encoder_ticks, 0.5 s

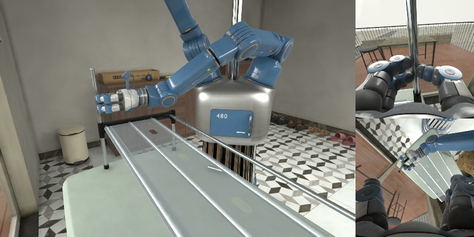R joints 8 21 11 51 -25 108 -96, 458 -337 1323, 0 0 -100, 0 100 0, 115, tips 0 -72 116, 15 70 117, -15 70 117. L joints -26 91 27 69 -20 -45 58, 527 -408 988, 61 -79 0, -79 -61 0, 2, tips 0 13 105, 15 -12 110, -16 -12 110. Torso joints 205. Camera 1096 -23 1141, -92 -22 -32, -23 97 -2
2142,2281,2173,2625,1761,3278,955,115,0,-72,116,15,70,117,-15,70,117,1752,3080,2357,2829,1823,1538,2708,2,0,13,105,15,-12,110,-16,-12,110,205

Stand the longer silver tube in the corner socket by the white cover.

2142,2282,2173,2624,1761,3278,955,115,0,-72,116,15,70,117,-15,70,117,1753,3086,2356,2825,1818,1536,2710,0,1,3,96,13,-2,102,-17,-1,101,205
